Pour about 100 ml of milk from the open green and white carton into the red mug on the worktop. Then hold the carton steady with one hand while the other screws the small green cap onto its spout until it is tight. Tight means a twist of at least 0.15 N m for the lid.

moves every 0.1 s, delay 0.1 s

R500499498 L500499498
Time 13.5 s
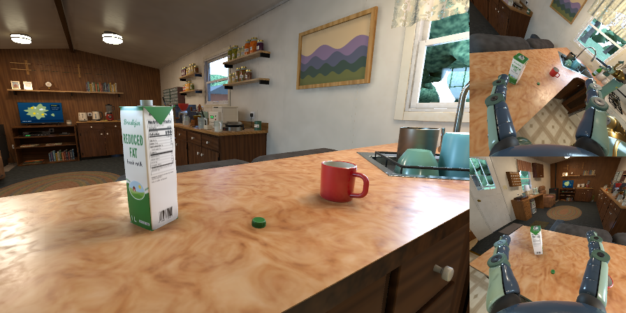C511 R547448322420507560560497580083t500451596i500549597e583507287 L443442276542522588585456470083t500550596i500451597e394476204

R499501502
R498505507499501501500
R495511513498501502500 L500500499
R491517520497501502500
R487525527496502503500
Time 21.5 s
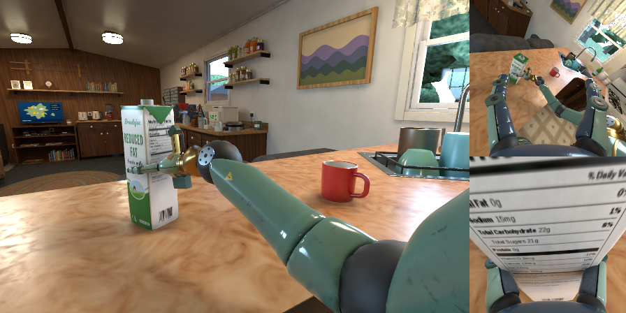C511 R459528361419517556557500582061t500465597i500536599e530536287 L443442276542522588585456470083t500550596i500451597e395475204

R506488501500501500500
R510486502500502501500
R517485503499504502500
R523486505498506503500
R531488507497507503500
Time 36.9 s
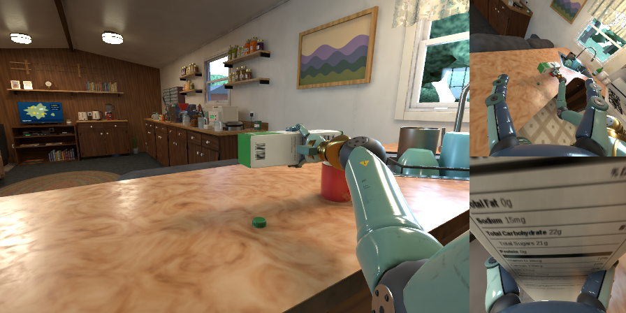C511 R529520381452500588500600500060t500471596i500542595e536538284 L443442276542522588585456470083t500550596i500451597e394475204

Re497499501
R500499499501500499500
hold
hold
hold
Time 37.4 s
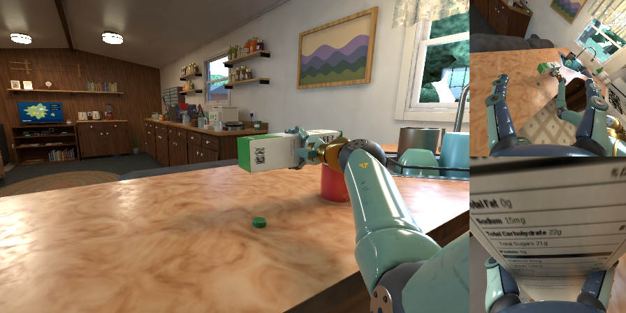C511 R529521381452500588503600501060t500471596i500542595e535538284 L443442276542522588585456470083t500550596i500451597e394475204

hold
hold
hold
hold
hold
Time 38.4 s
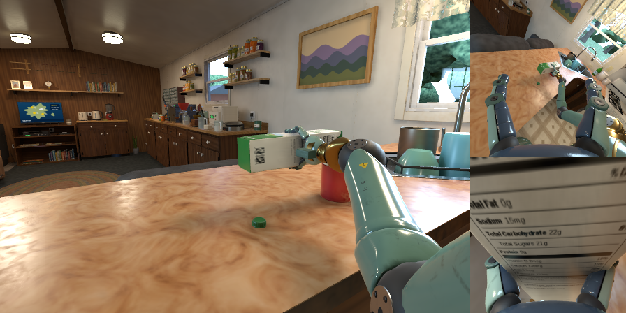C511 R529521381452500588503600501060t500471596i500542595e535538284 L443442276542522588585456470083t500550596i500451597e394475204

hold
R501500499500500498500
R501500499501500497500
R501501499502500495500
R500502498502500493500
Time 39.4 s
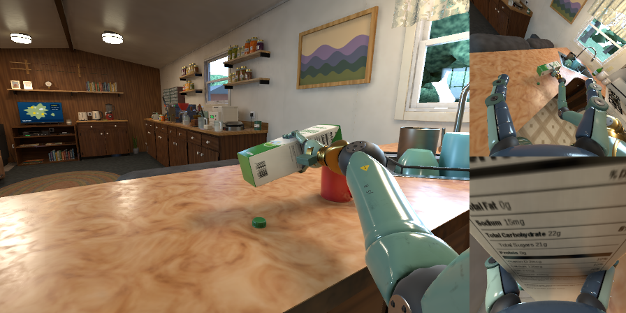C511 R529524381452505588525596509060t500471596i500542595e539538283 L443442276542522588585456470083t500550596i500451597e394475204

R500498499507500482500e504499501
R500496499507500481500
R500495499507500480500
R501494498507500480500
R500492498507500480500
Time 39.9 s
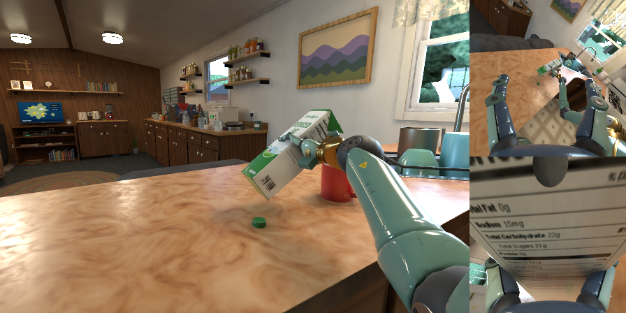C511 R529523381456511589561576522060t500471596i500542595e544538283 L443442276542522588585456470083t500550596i500451597e394475204

R499492498507500480500
R498492498507499481500e505498502
R493493495508497482500e504499501
R488493492508495484500
R481495488507492487500
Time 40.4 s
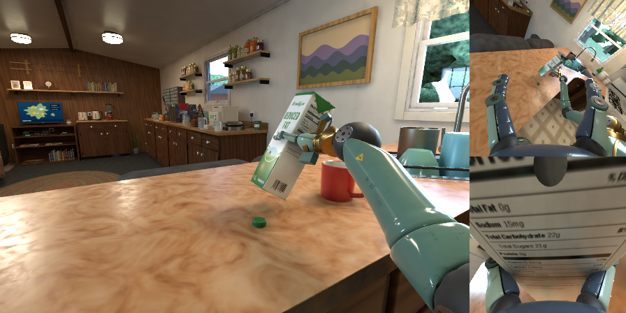C511 R527520380458514590582548531060t500471596i500542595e547537283 L443442276542522588585456470083t500550596i500451597e394475204

R475496484507489488500
R468497481507486490500
R463499478506483492500
R460500476506482494500e502500499
R458500475506481494500e499500501
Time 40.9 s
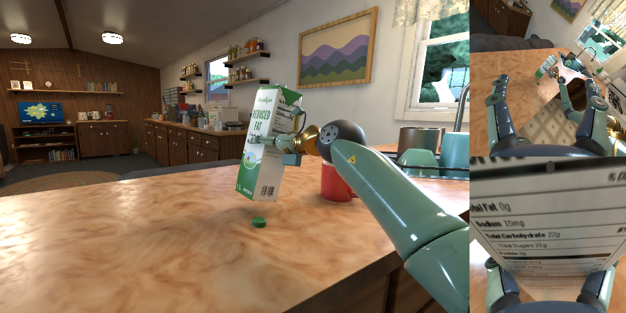C511 R512519372441513580580524555060t500471596i500542595e552537280 L443442276542522588585456470083t500550596i500451597e394475204

R457500475506481494500e498498504
R458500476506481494500e497497506
R461502477505482495500
R464504479505484495500
R470506483504487496500
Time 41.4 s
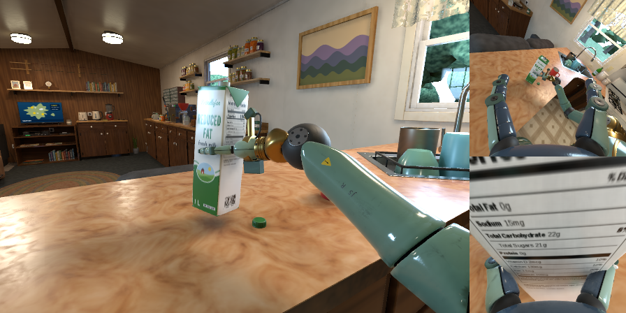C511 R488520358418514556557509582060t500471596i500542595e551537282 L443442276542522588585456470083t500550596i500451597e394475204

R476507486503490497500
R483508489502492497500
R490509492502495498500
R496508496501497499500
R499506498
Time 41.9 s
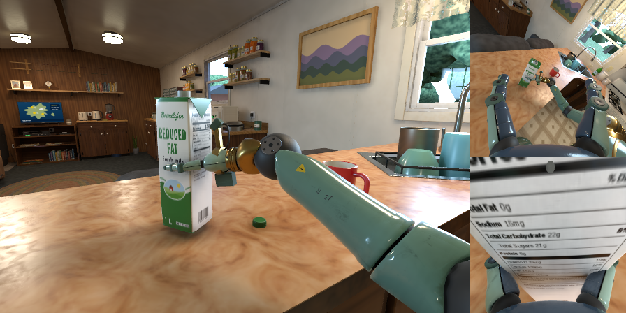C511 R475525352410516541542500591060t500471596i500542595e548537283 L443442276542522588585456470083t500550596i500451597e394475204

R501504499
R501502499
hold
hold
Rt500526493i500454490
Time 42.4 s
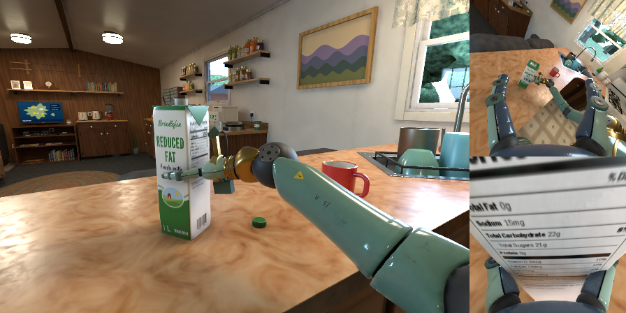C511 R475528351410516540541500591060t500471596i500542595e548537283 L443442276542522588585456470083t500550596i500451597e394475204

Rt500499500i500488501
Rt500498500i500502500
Rt500497500i500505500
Rt500492500i500510500
Rt500481499i500509500
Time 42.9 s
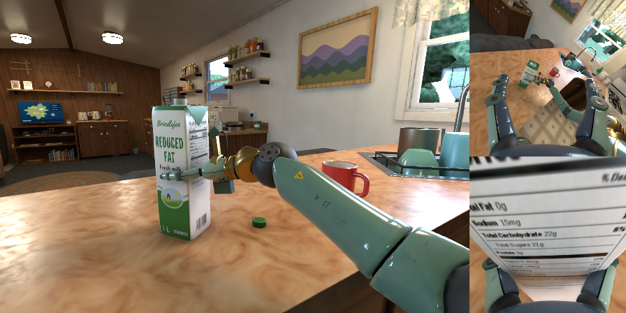C511 R475528351410516540541500591067t500466596i500544595e548537283 L443442276542522588585456470083t500550596i500451597e394475204

Rt500484499
Rt500492499i500501501
R500500499t500499500i500498502
Rt500501501i500496503
R501499499i500495503 L502501501500502500500
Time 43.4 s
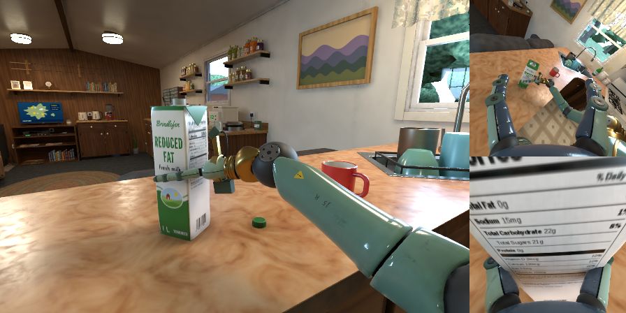C511 R475528351410516540541500591083t500450596i500555594e547537283 L443442276542522588585456470083t500550596i500451597e394475204

R502499498i500494503 L504505505501504499500
R506498496 L508511511502508499500
R512496494i500495502 L512518518503512498500
R518494492501500499500e512501494 L516525525504515497500
R524492490501499498500i500498500e517499493 L519532532506516496500
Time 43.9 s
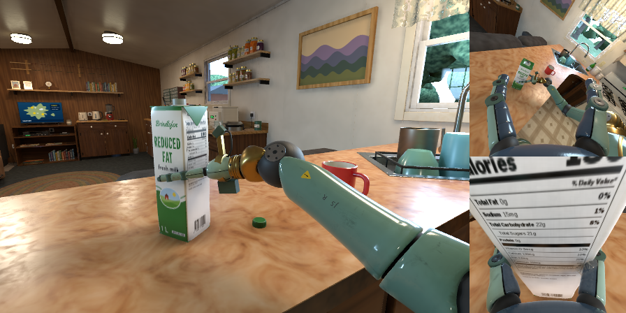C511 R478527350410517540541500591083t500450597i500549597e550537282 L446447282553519583580455459083t500550596i500451597e394480208

R528489491501496494500i500501499 L521537536507515495500
R529486493501493488500 L521541537507511495500
R527485497501490481500 L520544537507507496500
R523485501502486475500 L518545535506502498500
R520489505502482470500 L516547534506498500500
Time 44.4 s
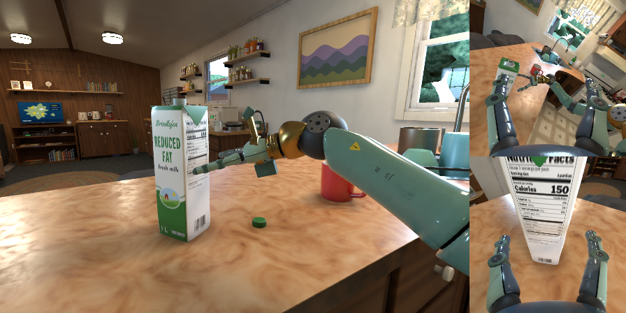C511 R492522346411533532531492595083t500451597i500549597e563530284 L457468301572504569564456437083t500550596i500451597e400500225

R518493508503480466500 L514549532505495503500
R517500509503480463500 L512550529504492506500
R516509509503480463500e480473529 L510551526504489510500
R515517509503480464500 L508552523504488514500
R513524508503480465500 L506551521503488517500
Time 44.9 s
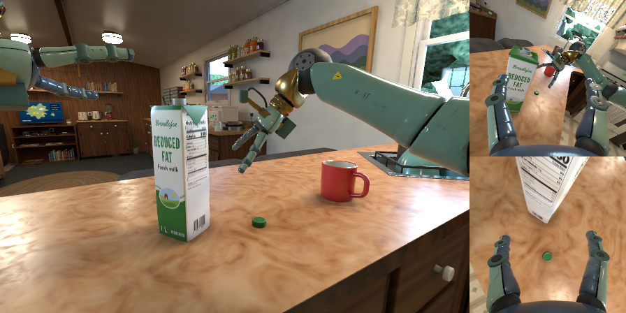C511 R502522351443582506485482597083t500451597i500549597e563510302 L464496319563504577574468441083t500550596i500451597e410514232

R512526507503482468500e479485515 L505546517503488517500
R510525506502485473500e483488511 L503539513502490516500
R508520504502489480500e487491508 L501529509501492514500
R505515502501493487500e490495505 L500519506501494510500
R502509500501496492500e493498503 L500511502501497506500
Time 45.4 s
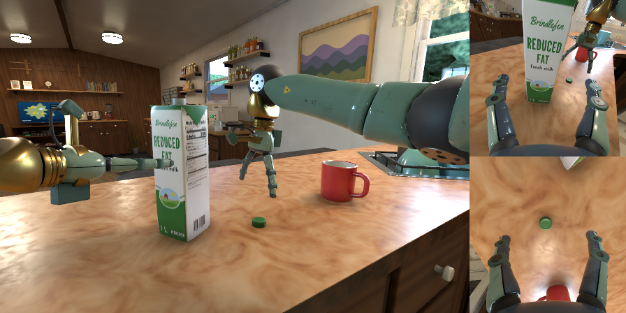C511 R509535355493600499450497586083t500451597i500549597e554503309 L467520329544516588590495456083t500550596i500451597e422527234

hold
hold
hold
R500499498
hold
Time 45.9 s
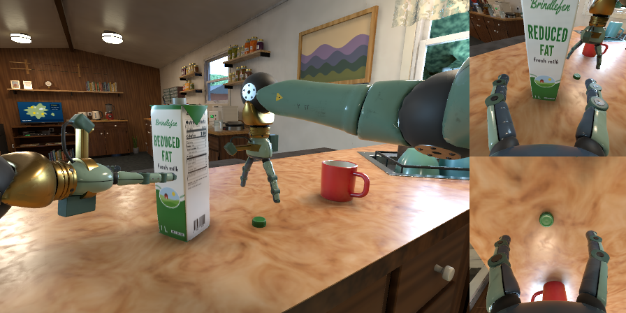C511 R510538356500600500446500584083t500451597i500549597e553502309 L467523330541518589591500458083t500550596i500451597e424528234

hold
R499499498 L499498497
hold
hold
R500499498
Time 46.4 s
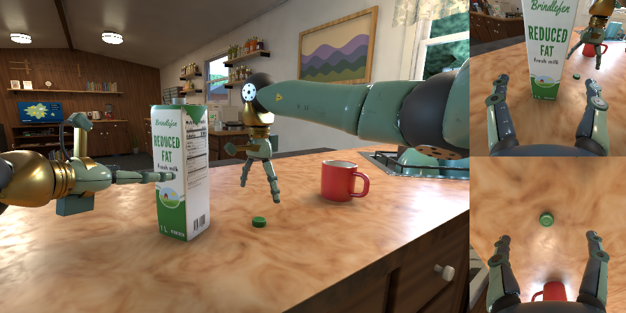C511 R510538355500600500446500584083t500451597i500549597e553502309 L466522329541518589591500458083t500550596i500451597e424528234

hold
Rt500504500i500494500 L500499499
R500502498t500512500i500488500 L502500502500501500500
R500505498 L503502507500502500500
R501510498t500510499i500490499 L505504513500504500500
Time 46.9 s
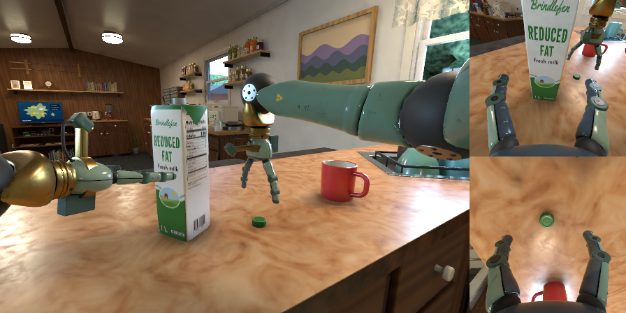C511 R510538355500600500446500584077t500455597i500543598e553502309 L467523330542518589591500458083t500550596i500451597e424528235

R502515498t500507499i500490499 L507505519501507500500
R502517498t500506500i500496500 L509506523501507500500
R501517498t500505500i500495500 L510507524500506500500
R500515498t500501501 L511505522500504500500
R500512498t500507501i500479497 L510503519
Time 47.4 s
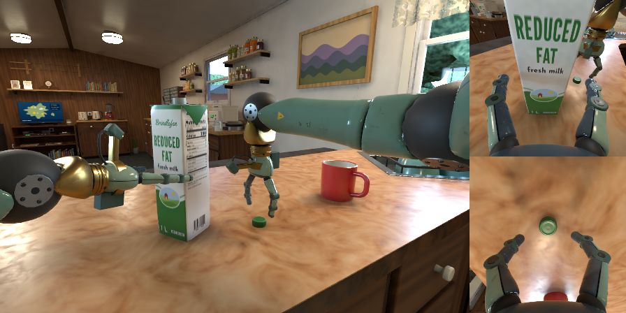C511 R511547355500600500446500584053t500468596i500532597e554505308 L471526341551517584585500448083t500550596i500451597e423516247

R500510498t500499500i500498500 L510503514
R500507498t500502499 L508502511
R500504498 L506500507
R500503498 L504499503
hold
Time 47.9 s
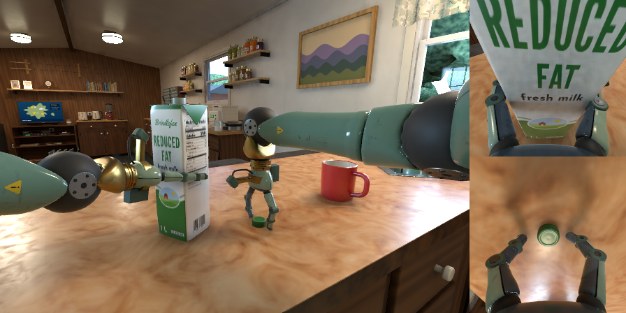C511 R511552355500600500446500584045t500471596i500526597e553507307 L476528350552517584585500447083t500550596i500451597e427503259

hold
L501499497
hold
hold
hold
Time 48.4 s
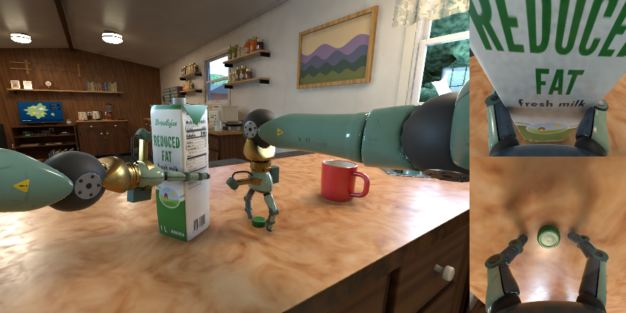C511 R511553355500600500446500584046t500471596i500528597e553507307 L476528351552517584585500447083t500550596i500451597e428502260

hold
L502499496
hold
hold
L501498496
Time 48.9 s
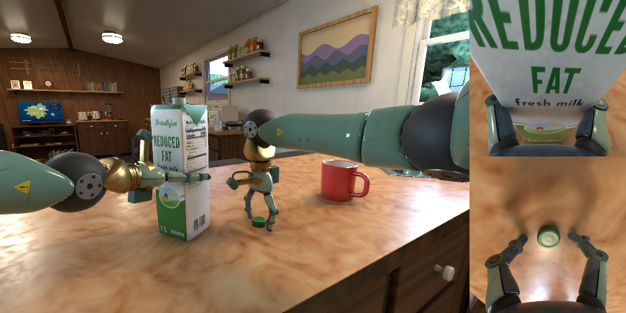C511 R511553355500600500446500584046t500471596i500528597e553507307 L476529351552517584585500447083t500550596i500451597e428503259

hold
hold
Rt500505500i500495500 Lt500495500i500505500
hold
Rt500505500i500495500 Lt500495500i500505500
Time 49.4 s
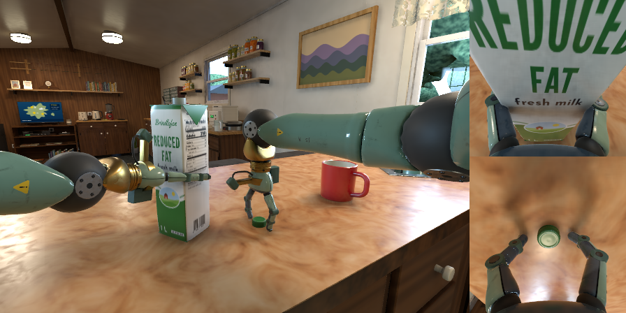C511 R511553355500600500446500584044t500472596i500527597e553507307 L476528351552517584585500447083t500549597i500452597e428504259

Rt500505500i500495500 Lt500496500i500504500
Rt500505500i500495500 Lt500496500i500504500
Rt500505500i500495500 Li500504500
Rt500505500i500495500 Lt500497500i500504500
Rt500505500i500495500 Li500504500
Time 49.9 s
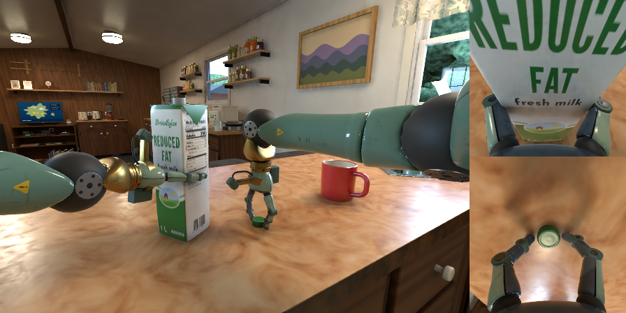C511 R511553355500600500446500584029t500480596i500520597e553507307 L476528351552517584585500447071t500541597i500459597e428504259

Rt500504500i500495500 Lt500497500i500501500
Rt500502500i500496499 Lt500497500i500499500
Rt500507498i500488496
Rt500512495i500480492 Lt500500501i500504500
Rt500514494i500479491 Lt500494501i500514501
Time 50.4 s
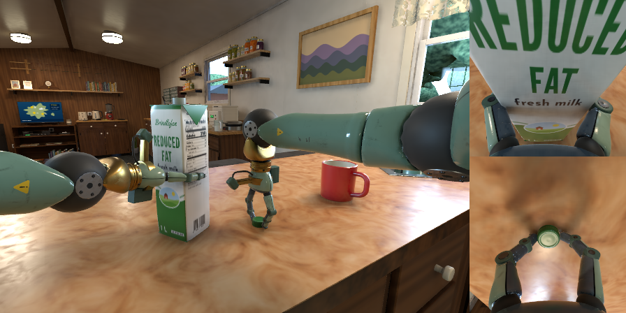C511 R511553355500600500446500584023t500483597i500518597e553507307 L477528351552517584585500447067t500538597i500460597e428504259

Rt500515494i500479492 Lt500488501i500523500
Rt500514495 Lt500485500i500525499
Lt500485499
Lt500485499i500524498
hold
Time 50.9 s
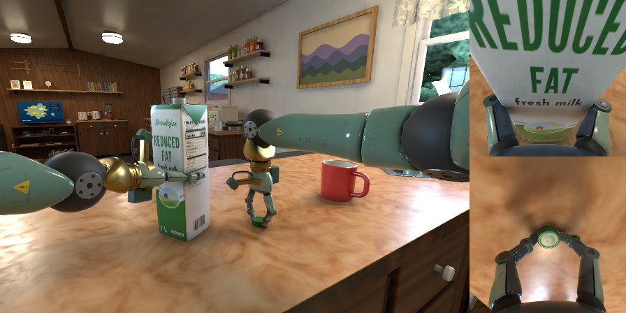C511 R511553355500600500446500584021t500485596i500517596e553507307 L476528351552517584585500447063t500536597i500462597e428504259

hold
hold
R500495499
R499490499
R499482498
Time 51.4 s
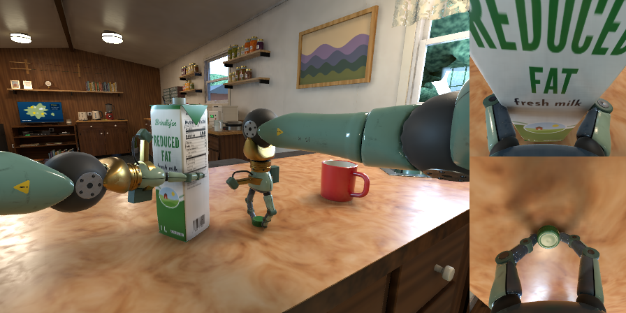C511 R511552355500600500446500584021t500485596i500517596e553507307 L476528351552517584585500447063t500536597i500463597e428504259

R498473498
R497463498
R495454497e498479508
R495448497e498469510
R495445498e497465509
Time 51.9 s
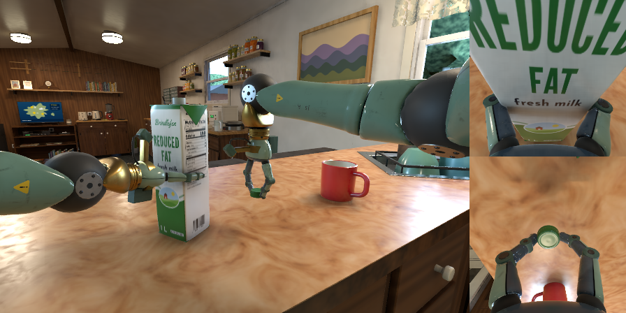C511 R509536355500600500446500584021t500485596i500517597e554500310 L476528351552517584585500447063t500536597i500463597e428504259

R495445498e494466508
R495445497e492464507
R492446496e490462505
R488449496e485464505
R483455496e478465503
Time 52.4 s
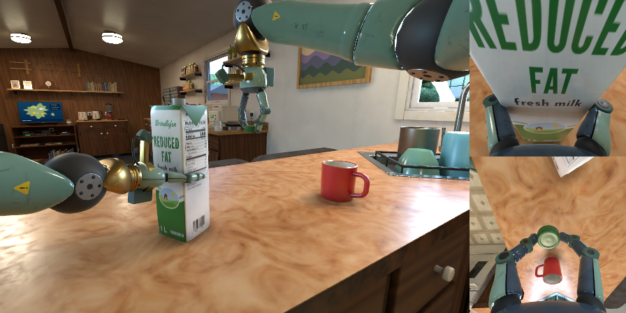C511 R506506354500600500446500584021t500485596i500517597e552481313 L476529351552517584585500447063t500536597i500463597e428503259

R477462495e475466501
R471470493e472471499
R466479493e467480499
R464487493e464489499
R465493493
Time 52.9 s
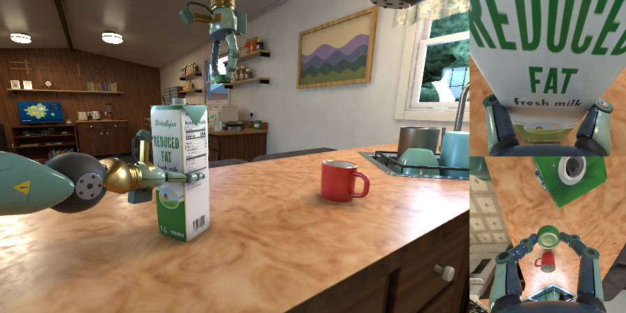C511 R493487353500600500446500584021t500485596i500517597e539464314 L476529351552517584585500447063t500536597i500463597e428503259

R470497493
R475499494
R483500495
R489500496
R495500497
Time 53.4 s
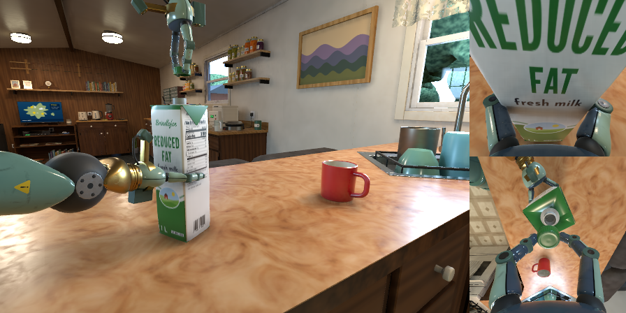C511 R478486350500600500446500584021t500485596i500517597e525462312 L477529351552517584585500447063t500536597i500463597e428504259

hold
hold
hold
hold
R500503498
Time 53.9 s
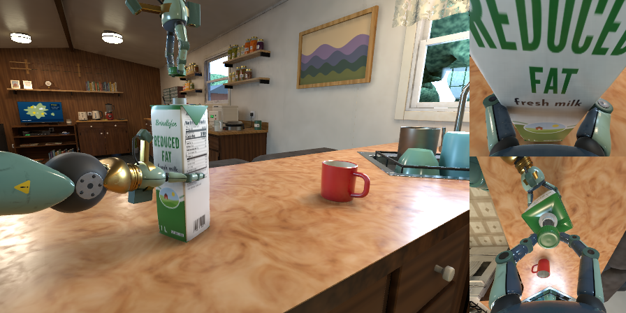C511 R476486350500600500446500584021t500485596i500517597e524462312 L477529351552517584585500447063t500536597i500463597e428503259

R500507498
R501512498
R501515498
R501514498
R501511498
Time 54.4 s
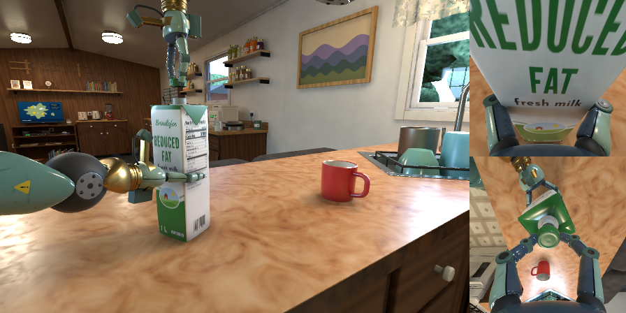C511 R476491350500600500446500584021t500485596i500517597e525465313 L477529351552517584585500447063t500536597i500463597e428503259

R500508498
R500506497
R500505497500502500500
R500503498500506500500
R500501498500517500500
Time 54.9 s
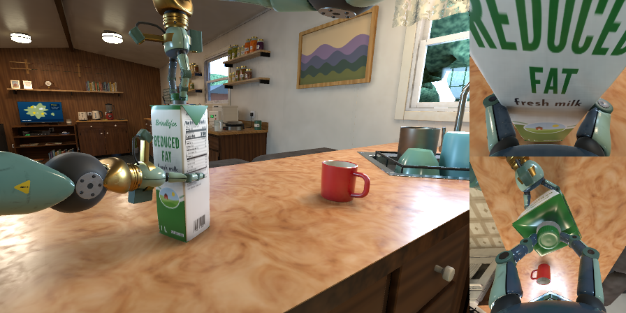C511 R477496350500600500448500585021t500485596i500517597e527467314 L477529351552517584585500447063t500536597i500463597e428503259

R500501498500529500500
R500501498500540500500
R500501498500548500500
R500501499500552500500
R500501499500552500500
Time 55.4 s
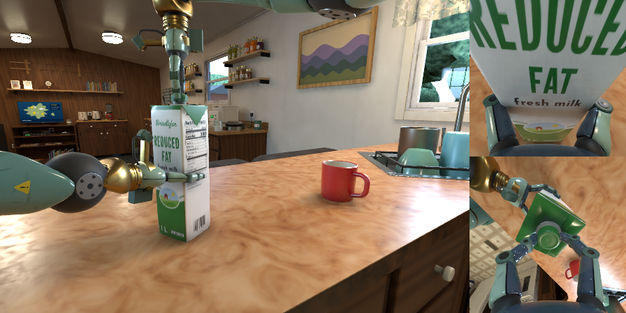C511 R477496350500600500504500600021t500485596i500517596e527467314 L477529351552517584585500447063t500536597i500463597e428503259

R500501498500552500500
R500501498500552500500
R501500499500552500500
R501500499500553500500
R501501498500553500500
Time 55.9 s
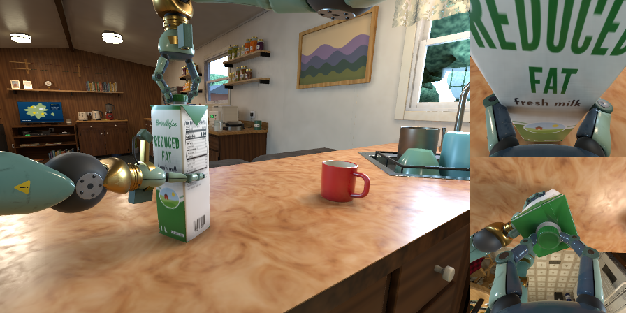C511 R476496351500600500585500552021t500485596i500517596e527467314 L477529351552517584585500447063t500536597i500463597e428503259

R501501498500552500500
R501501498500552500500
R501500498500552500500e498496499
R501500498500552500500
R501501498500552500500
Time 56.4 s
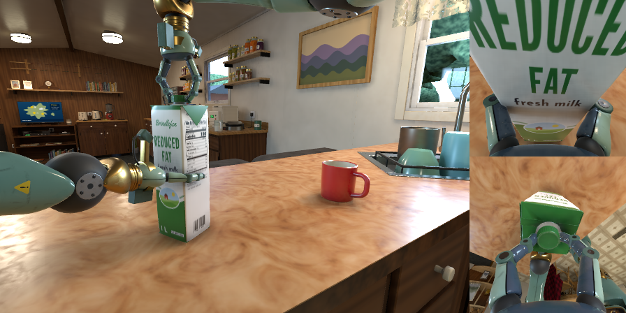C511 R477497351500600500591500458021t500485596i500517596e527467314 L477529351552517584585500447063t500536597i500463597e428503259

R501501498500552500500
R501500498500552499500
R501500498500550499500 Lt500484500i500522498
R500501498500546500500
R501501498500535500500
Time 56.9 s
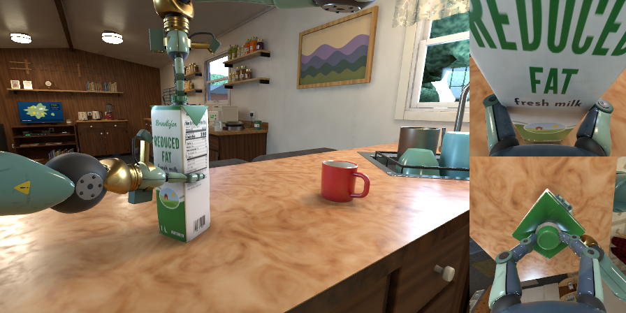C511 R477497351500600500516500401021t500484596i500516596e527466314 L477529351552517584585500447063t500537597i500463597e428503259

R501500497500523500500
R500500498500512500500
hold
hold
hold
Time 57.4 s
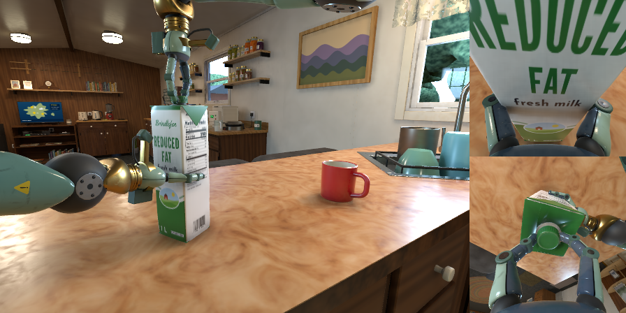C511 R477497351500600500478500402021t500485596i500517596e527466314 L477529351552517584585500447063t500536597i500463597e428503259

R501500497500514500500t500521489i500470484 Lt500476497i500535493
R501500497500528500500t500527482i500463474 Lt500467493i500546485
R500501498500536500500t500528482 Lt500466493i500546485
R500500498500540500500i500462473 Lt500465492i500547483
R500500497500538500500
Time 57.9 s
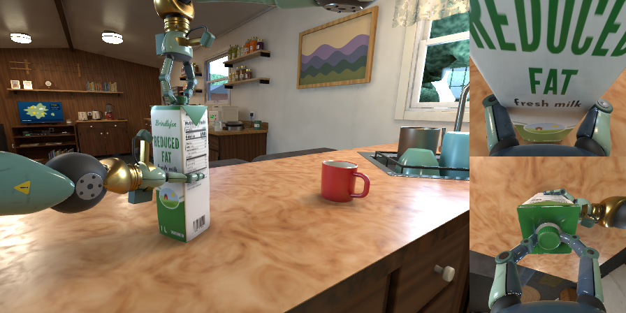C511 R477497351500600500446500416020t500486595i500517596e527466314 L477529351552517584585500447061t500535597i500463597e428503259

R500500497500532500500
R500500498500519499500
R500500498500507499500
hold
hold
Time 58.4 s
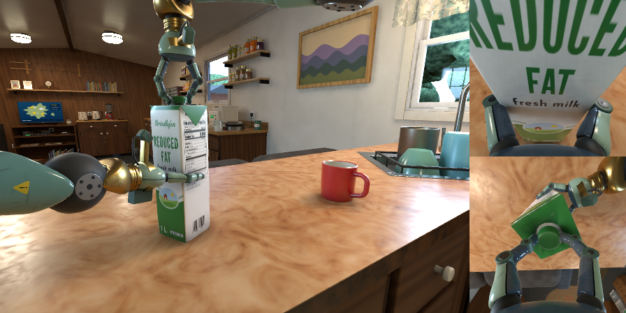C511 R477497351500600500414500449020t500486595i500517596e527466314 L477529350552517583585500447061t500535596i500463597e428503259

hold
hold
hold
L500498499
hold
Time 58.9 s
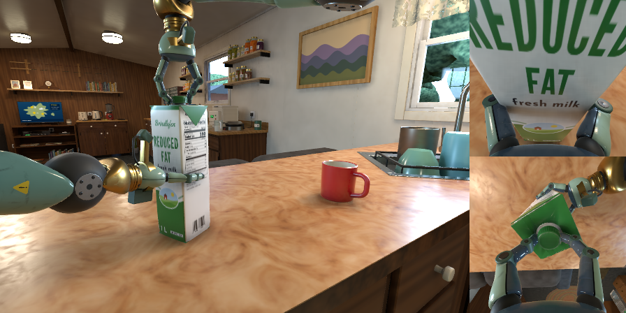C511 R477497350500600500414500449020t500486595i500517596e527466314 L477529350553517583585500447061t500535596i500463597e428503259

hold
hold
R500500498500507500500
R500500498500512500500
hold
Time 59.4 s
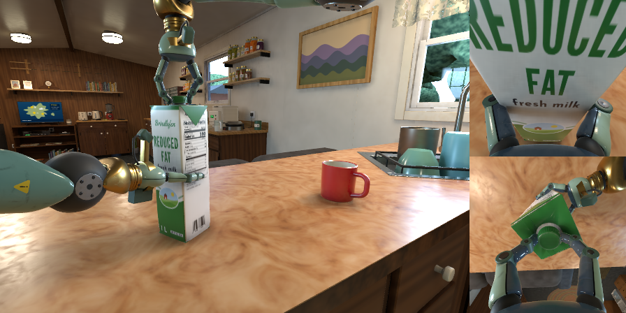C511 R477497351500600499412500452020t500486595i500517596e527466314 L477529351553517583585500447061t500535596i500463597e428502260

R500500498501503500500
hold
hold
Rt500521489i500468482
Rt500508497i500488496
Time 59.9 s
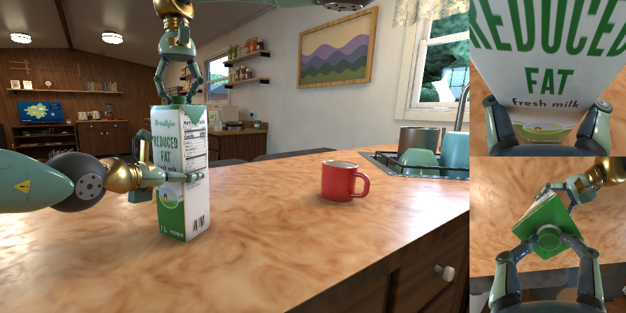C511 R477497351500600500409500458020t500486595i500517596e527466314 L477529351553517583585500447061t500535596i500463597e428502260

Rt500499500i500501500
Rt500497500i500503500
Rt500496500i500504500
R500500497500500500500t500491500i500508500
Rt500491501
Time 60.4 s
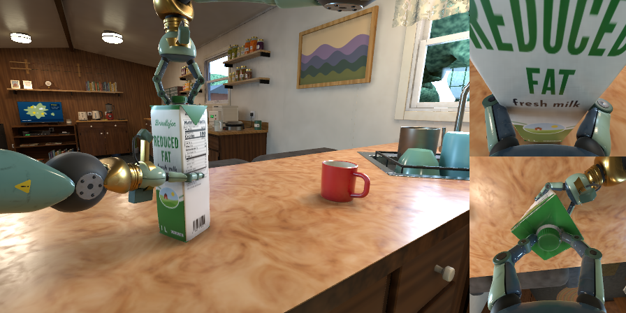C511 R477497351500600500409500459026t500482595i500520597e527466314 L477529351552517583585500447061t500535596i500463597e428503260

Rt500494501i500504500
hold
hold
hold
R500499498
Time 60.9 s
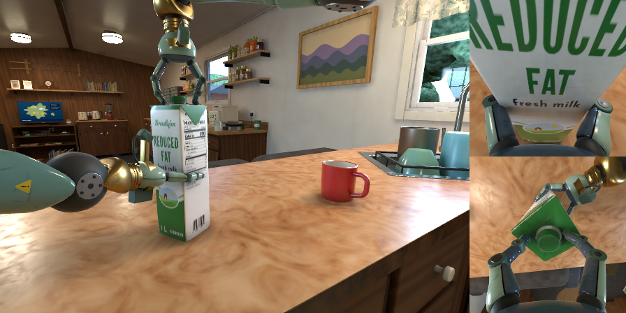C511 R477497350500600500409500459040t500474596i500525597e528466314 L477529351552517584585500447061t500535596i500463597e429503260

hold
hold
R499498499t500505500i500495500
R498497500
Rt500505500i500495500
